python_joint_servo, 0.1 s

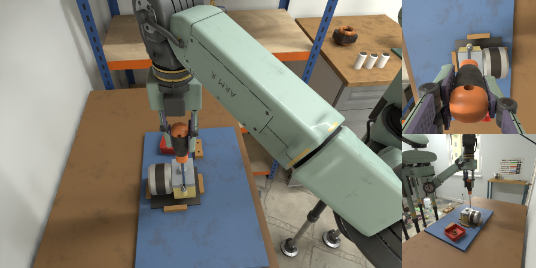R joints -41 120 69 90 58 108 42, 671 -102 259, 0 0 -100, 98 -22 0, 31. Torso joints 617. Camera 710 239 632, -16 -67 -73, -97 23 0
arm.servo_j([-0.718, 2.098, 1.207, 1.578, 1.010, 1.880, 0.740])
arm.gripper.move(0.031)
torso.move(0.617)

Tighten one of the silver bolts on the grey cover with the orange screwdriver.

arm.servo_j([-0.714, 2.105, 1.217, 1.567, 1.007, 1.875, 0.252])
arm.gripper.move(0.020)
